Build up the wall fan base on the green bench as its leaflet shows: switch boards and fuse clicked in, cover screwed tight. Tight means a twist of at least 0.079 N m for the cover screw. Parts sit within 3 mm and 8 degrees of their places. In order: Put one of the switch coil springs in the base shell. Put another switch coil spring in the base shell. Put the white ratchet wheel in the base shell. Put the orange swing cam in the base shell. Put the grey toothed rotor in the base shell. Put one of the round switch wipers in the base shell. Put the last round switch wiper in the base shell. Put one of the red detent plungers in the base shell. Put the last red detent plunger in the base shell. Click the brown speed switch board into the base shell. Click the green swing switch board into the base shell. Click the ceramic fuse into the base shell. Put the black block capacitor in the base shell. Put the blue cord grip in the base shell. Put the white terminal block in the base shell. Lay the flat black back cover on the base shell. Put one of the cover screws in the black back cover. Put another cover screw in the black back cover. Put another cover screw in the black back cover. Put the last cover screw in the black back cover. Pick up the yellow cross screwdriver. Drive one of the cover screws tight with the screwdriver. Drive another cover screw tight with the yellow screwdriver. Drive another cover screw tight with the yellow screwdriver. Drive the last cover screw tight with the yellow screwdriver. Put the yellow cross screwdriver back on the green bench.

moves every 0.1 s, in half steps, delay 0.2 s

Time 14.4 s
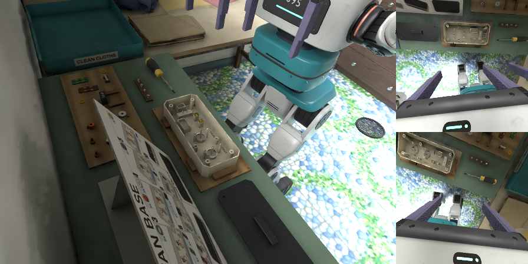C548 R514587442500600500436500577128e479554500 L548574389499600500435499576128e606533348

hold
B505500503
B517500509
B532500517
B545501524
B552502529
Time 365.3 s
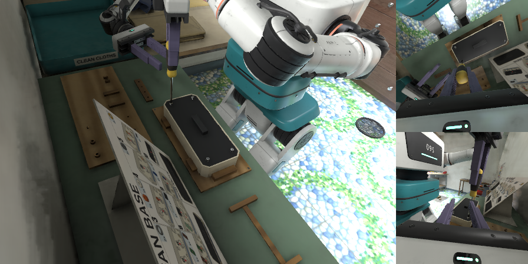C548 R489611414575507434434500425044e468582524 L492597396499600499514499401029e537552341

L500504497502544499500
L502498499500516500500
L498498501499498498500
L498498501499492498500
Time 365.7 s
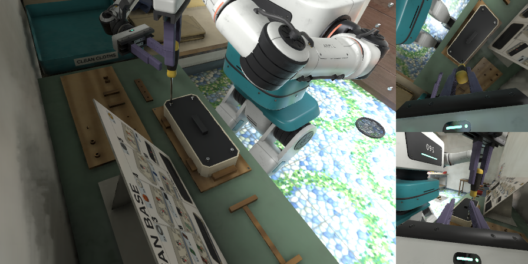C548 R489611414575507434434500425044e468582524 L492597396499600499474499403029e536555341

L502498499500492500500
L502496499
L502494499
L500494500
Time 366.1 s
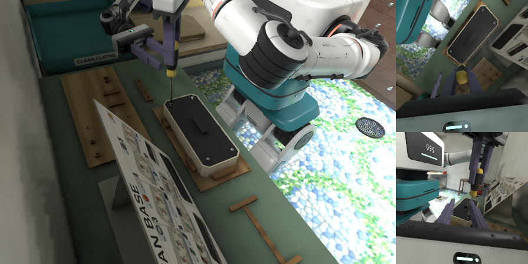C548 R489611414575507434434500425044e468582524 L492597396500600499479499402029e536554341

hold
L500498500
hold
hold
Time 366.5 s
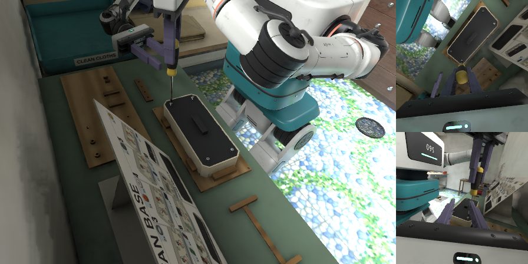C548 R489611414575507434434500425044e468582524 L492595396500600499479499402029e536554341

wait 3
Le503492498
hold
L500498500500480500500e510472498
L502500499500444500500e526440499
L500498500500418500500e530434501
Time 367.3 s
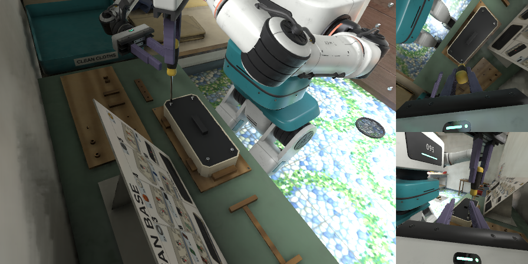C548 R489611414575507434434500425044e467582524 L492596396500600499481499402029e537551341

L501498502501412502500e520456503
L498498501500412500500e511474502
L499500498500412500500e508480504
L500498500500410500500e510480503
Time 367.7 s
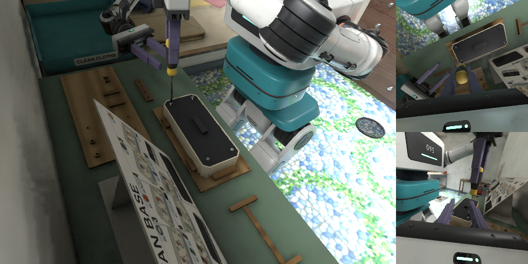C548 R489611414575507434434500425044e468582524 L492595396500600499532499405029e541541341

L502498499500410500500e510480503
L500500500500412500500e509480506
L500500500500412500500e509480506
L500500500500412500500e510478508
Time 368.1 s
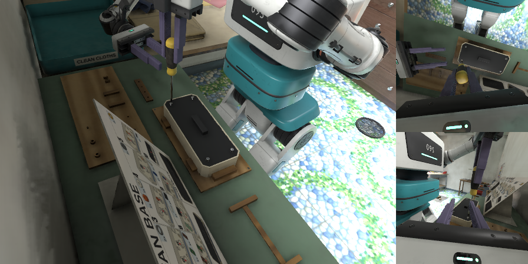C548 R489611414575507434434500425044e468582524 L493595396501600500585499447029e543537342

L500498500500412500500e510478508
L500498500500412500500e506488505
L500500500500410500500
L500500500500410500500
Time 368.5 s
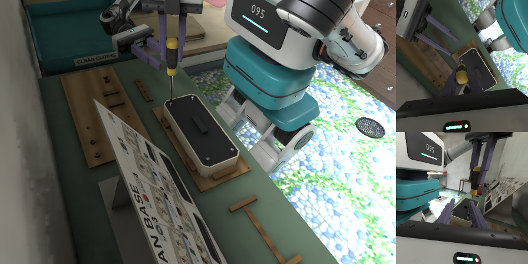C548 R489611414575507434434500425044e468582524 L493595396501600500598499520029e546532344

L501500502500412500500e511478509
L500500500500412500500e512474511
L500500500500410500500e512476511
L500500500500410500500e514476512
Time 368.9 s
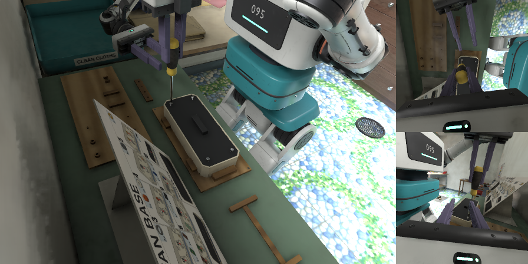C548 R489611414575507434434500425044e468582524 L493595397500600500569499572029e547529345

L500500500500412500500e513476515
L500498500500412500500e513476515
L500498500500412500500e514476517
L498500501500412500500e515476518
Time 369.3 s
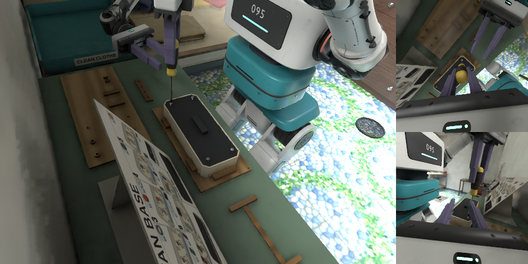C548 R489611414575507434434500425044e468582524 L493595397500600501500499600029e550522349

L500500500501410502500e515476521
L500498500500410500500e515474521
L500498500500412500500e512478521
L498500501500412500500e507490510
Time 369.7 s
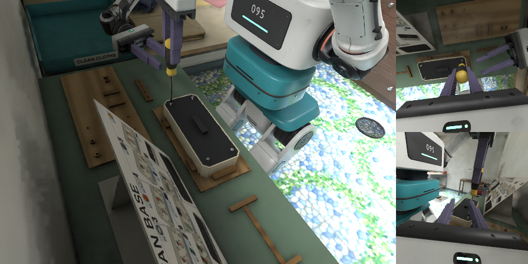C548 R489611414575507434434500425044e468582524 L492595397499600501443499582029e553518352

L500500500500412500500e503498500
L499500498500432500500e499502496
L502500499501468502500e501504494
Le502502496
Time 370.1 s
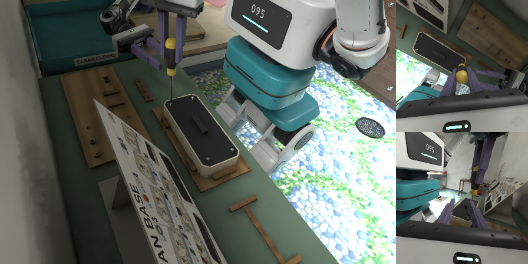C548 R489611414575507434434500425044e468582524 L492595397499600500404499528029e554515355

L500498500500500500500
hold
hold
hold
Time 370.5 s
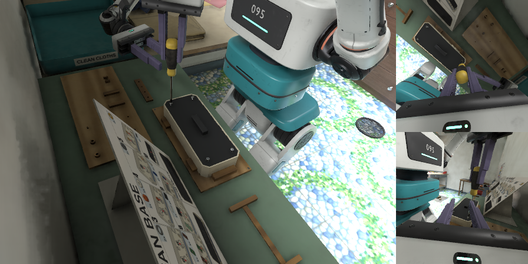C548 R489611414575507434434500425044e468582524 L492595396499600500401499514029e554516355

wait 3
L500500503
hold
hold
L500498500
hold
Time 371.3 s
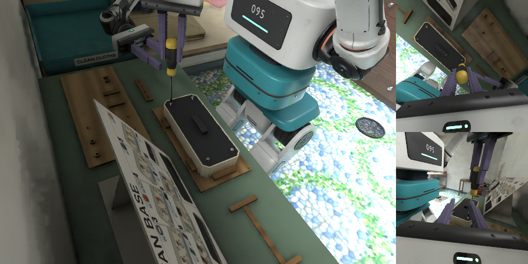C548 R489611414575507434434500425044e468582524 L492595397499600500401499515029e554516355

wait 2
L500500500
L500504500
L500506500
L500506500
L500504500
L500504500
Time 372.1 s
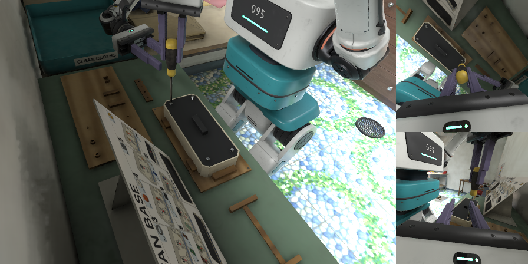C548 R489611414575507434434500425044e468582524 L492596397499600500401499515029e554516355

L500506500
L500506500500498500500
hold
hold
L500504500
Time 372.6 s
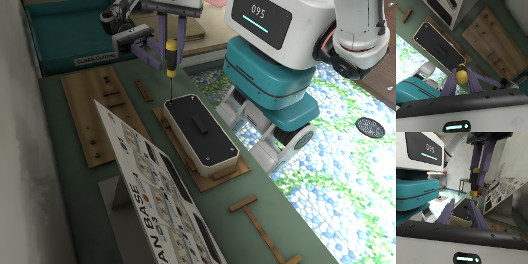C548 R489611414575507434434500425044e468582524 L492597397499600500401499514029e554516355

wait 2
L500506500
L500508500
hold
L500508500500514500500
L500510500500536500500
L500508500500552500500
L499508498502556499500
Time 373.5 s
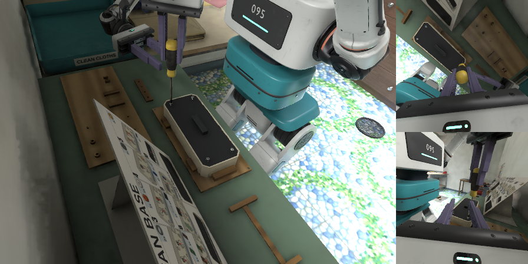C548 R489611414575507434434500425044e468582524 L492597397499600500402499522029e553517354

L499508498502556499500
L502508499500556500500
L500508500500558500500
L502508499500558500500
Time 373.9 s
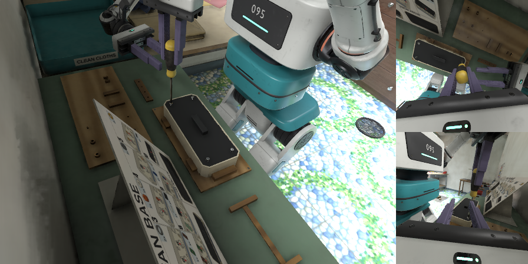C548 R489611414575507434434500425044e468582524 L492597397499600500417499555029e551521351

L502508499500556500500
L502508499500556500500
L496508498500558497500
L496508498500558497500
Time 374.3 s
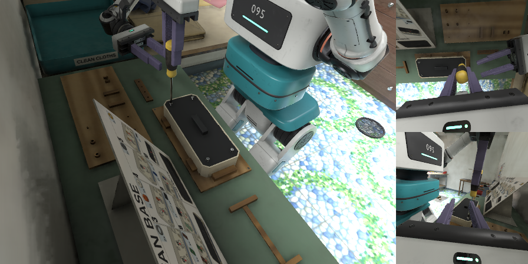C548 R489611414575507434434500425044e468582524 L492597397499600500447499585029e549525347

L502508499500556500500
L502508499500556500500
L502508499500558500500
L502510499500558500500
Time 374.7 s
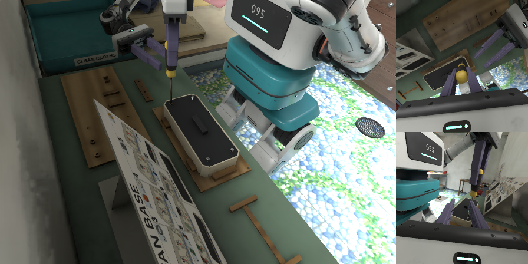C548 R489611414575507434433500425044e468582524 L492597397500600501487499599029e547529345

L502508499500556500500
L498508501499556498500
L500508500499558498500
L502510499500558500500
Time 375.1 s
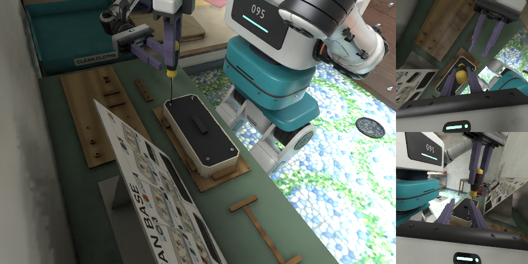C548 R489611414575507434433500425044e468582524 L493597397499600501530499595029e545533343

L499508496502556499500
L496508498500556497500
L498508501499558498500
L503510500498558501500
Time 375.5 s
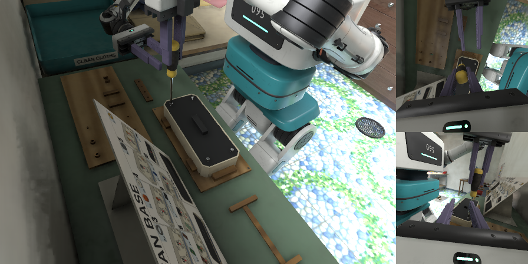C548 R489611414575507434434500425044e468582524 L493597397500600501567499574029e543537342

L502508499500558500500
L499508496502556499500
L500508500499556498500
L498510501499558498500
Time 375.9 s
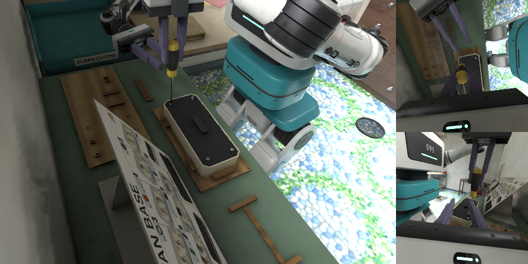C548 R489611414575507434434500425044e468582524 L493597397500600500592500539029e542541341

L502508499500558500500
L502508499500556500500
L502508499500556500500
L500510500499558498500
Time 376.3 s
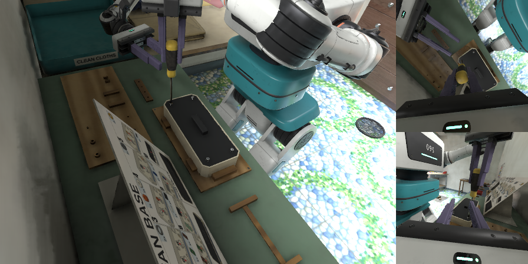C548 R489611414575507434434500425044e468582524 L493597396500600500600500497029e540544341

L500508500499558498500
L496508498500556497500
L499508496502556499500
L502508499500558500500
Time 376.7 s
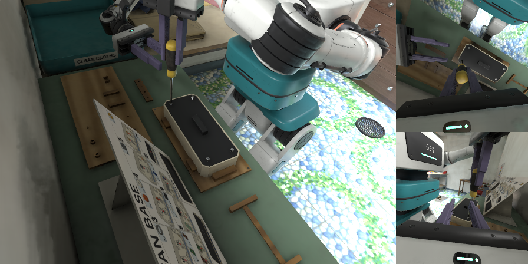C548 R489611414575507434434500425044e468582524 L493597396500600499587499451029e538548341

L503510500498558501500
L498508501499556498500
L500508500499556498500
L502510499500558500500
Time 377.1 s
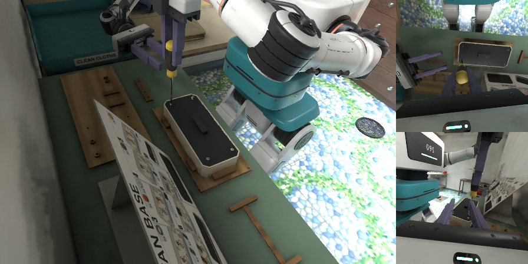C548 R489611414575507434434500425044e468582524 L493597396500600499563500422029e538550340

L502504499500542500500
L499498498
L498498501499498498500
L502498499500492500500
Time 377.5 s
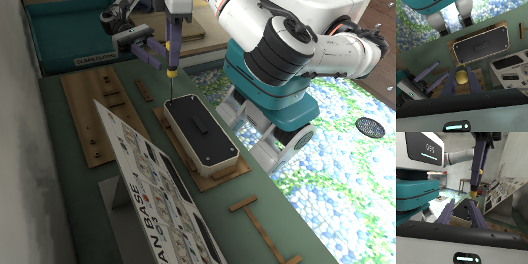C548 R489611414575507434434500425044e468582524 L492597396499600499529499404029e537552341

L502498499500492500500
hold
hold
hold
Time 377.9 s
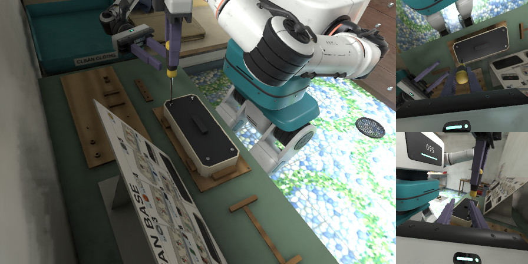C548 R489611414575507434434500425044e468582524 L492597396500600499533499405029e537552341

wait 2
L500498500
hold
L500496500e503490500
L500494500e504486499
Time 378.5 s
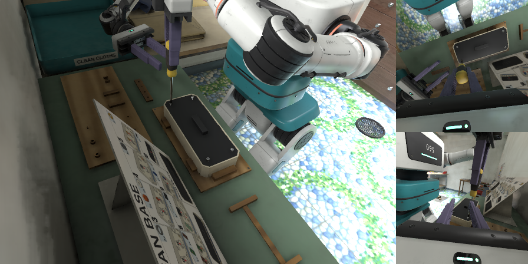C548 R489611414575507434434500425044e468582524 L492596396500600499533499406029e537552341

L500496500e503492500
Le501496502
hold
hold
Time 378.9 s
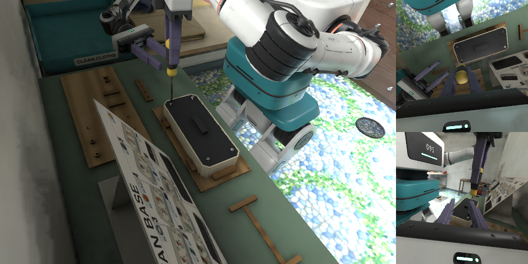C548 R489611414575507434434501425044e468582524 L492596396500600499533499406029e537550341

L500500500500480500500
L500500500500444500500
L498500501500418500500
L500500500500412500500e507484500
